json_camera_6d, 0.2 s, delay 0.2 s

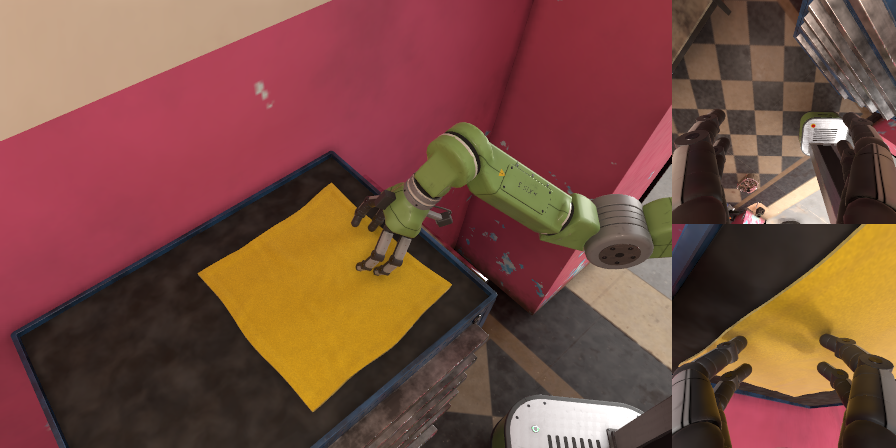R 58 38 900, -49 56 67, 7 79 -61, 80, tips 19 -48 146, 18 48 146, -18 48 147, -18 -48 146. L 70 456 424, 1 61 79, 11 -79 61, 126, tips 18 74 147, 18 -74 147, -18 -74 147, -18 74 147. Camera 1722, -1 -61 -79
{"right": {"position": [0.058, 0.038, 0.900], "rotation": [0.867, 0.257, 0.427, 0.065, 0.790, -0.609], "gripper": 0.080, "thumb": [0.019, -0.048, 0.146], "index": [0.018, 0.048, 0.146], "middle": [-0.018, 0.048, 0.147], "ring": [-0.018, -0.048, 0.146]}, "left": {"position": [0.070, 0.456, 0.424], "rotation": [-0.994, -0.079, 0.072, 0.107, -0.789, 0.605], "gripper": 0.126, "thumb": [0.018, 0.074, 0.147], "index": [0.018, -0.074, 0.147], "middle": [-0.018, -0.074, 0.147], "ring": [-0.018, 0.074, 0.147]}}

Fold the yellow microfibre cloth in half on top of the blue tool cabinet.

{"right": {"position": [0.047, 0.004, 0.896], "rotation": [0.874, 0.332, 0.355, -0.053, 0.791, -0.610], "gripper": 0.063, "thumb": [0.019, -0.038, 0.146], "index": [0.018, 0.037, 0.146], "middle": [-0.018, 0.037, 0.147], "ring": [-0.018, -0.037, 0.146]}, "left": {"position": [0.070, 0.456, 0.424], "rotation": [-0.994, -0.080, 0.072, 0.107, -0.788, 0.606], "gripper": 0.126, "thumb": [0.018, 0.074, 0.147], "index": [0.018, -0.074, 0.147], "middle": [-0.018, -0.074, 0.147], "ring": [-0.018, 0.074, 0.147]}}
